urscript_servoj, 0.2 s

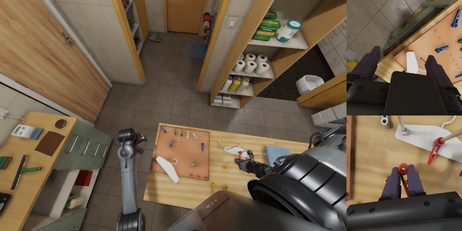R joints -25 70 -81 93 38 -21 -89, 3 -469 115, 31 -8 -95, -31 -95 -2, 19. L joints 8 -3 -19 92 -1 -100 21, 453 96 266, 0 0 -100, 0 -100 0, 94. Torso joints 772. Base. Camera 211 -30 1042, 35 -21 -91, -51 -86 0
servoj([-0.4376, 1.2302, -1.4202, 1.6315, 0.6635, -0.3681, -1.5493]) # right
rq_move(204) # right
servoj([0.1316, -0.0510, -0.3381, 1.6031, -0.0257, -1.7438, 0.3669]) # left
rq_move(0) # left
set_torso([0.772])
set_base([0.000, 0.000, 0.0000])

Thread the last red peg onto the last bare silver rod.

servoj([-0.4292, 1.3851, -1.3585, 1.8614, 0.5598, -0.5293, -1.3090]) # right
rq_move(231) # right
set_base([0.000, 0.000, 0.0001])
